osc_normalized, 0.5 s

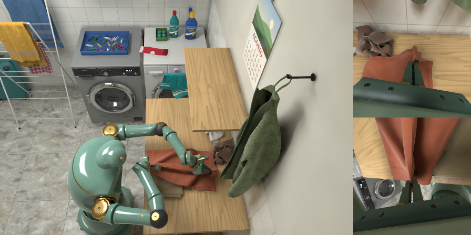R 357 56 948, 15 51 -85, 8 -86 -50, 6. L 722 -3 967, 68 -2 -73, -17 -98 -13, 3. Base. Camera 435 -713 2450, 6 60 -80, 100 -6 3

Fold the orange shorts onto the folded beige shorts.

[-0.029, -0.078, -0.111, 0.188, 0.005, 0.042, 0.87, 0.006, -0.236, -0.241, 0.122, 0.071, 0.031, 0.97, 0.000, 0.000, 0.000]
